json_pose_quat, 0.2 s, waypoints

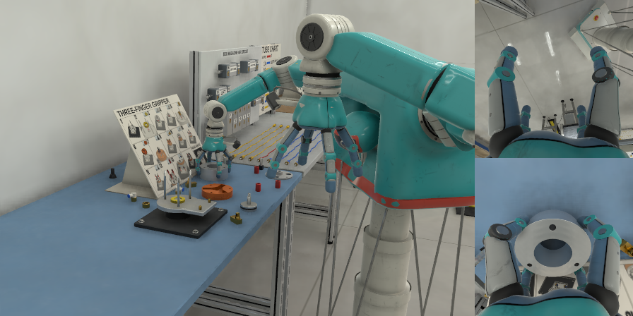R 390 -567 25, 0 1 -100, 98 18 0, 93, tips 0 -54 123, 52 0 123, 0 53 123, -54 0 123. L 339 365 305, 0 0 -100, 0 -100 0, 126, tips 0 73 123, 73 0 123, 0 -73 123, -73 0 123. Base. Camera 598 1110 536, -17 -95 -26, -99 16 3
{"right": {"position": [0.390, -0.567, 0.025], "rotation": [0.003, -0.641, -0.767, -0.002], "gripper": 0.093, "thumb": [0.000, -0.054, 0.123], "index": [0.052, 0.000, 0.123], "middle": [0.000, 0.053, 0.123], "ring": [-0.054, 0.000, 0.123]}, "left": {"position": [0.339, 0.365, 0.305], "rotation": [0.000, -1.000, 0.000, 0.001], "gripper": 0.126, "thumb": [0.000, 0.073, 0.123], "index": [0.073, 0.000, 0.123], "middle": [0.000, -0.073, 0.123], "ring": [-0.073, 0.000, 0.123]}, "base": [0.000, 0.000, 0.000]}

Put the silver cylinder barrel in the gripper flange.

{"right": {"position": [0.390, -0.567, 0.042], "rotation": [0.002, -0.641, -0.767, -0.002], "gripper": 0.079, "thumb": [0.000, -0.025, 0.119], "index": [0.010, 0.000, 0.112], "middle": [0.000, 0.011, 0.113], "ring": [-0.012, 0.000, 0.114]}, "left": {"position": [0.338, 0.366, 0.305]}}
